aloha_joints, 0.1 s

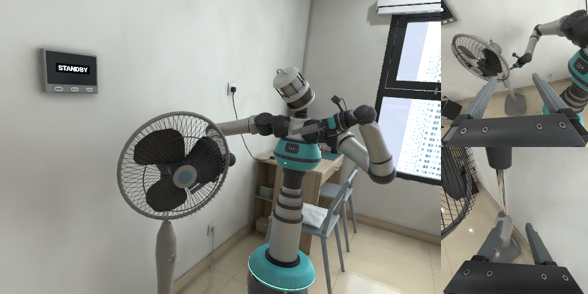R joints 47 74 -81 129 8 -84 -71, 393 -357 812, 62 -48 -63, -63 -78 -2, 50. L joints 55 48 -11 110 -56 89 -35, 340 104 1154, -1 -92 -40, -99 6 -12, 80. Torso joints 179. Camera 1396 420 1310, -83 -52 -22, -55 84 7
[0.956, 0.842, -0.185, 1.913, -0.971, 1.558, -0.607, 1.00, 0.814, 1.287, -1.418, 2.248, 0.142, -1.471, -1.231, 0.63, 0.179]

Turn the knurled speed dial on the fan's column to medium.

[0.967, 0.840, -0.187, 1.910, -0.969, 1.560, -0.601, 1.00, 0.819, 1.292, -1.415, 2.255, 0.147, -1.474, -1.235, 0.63, 0.158]
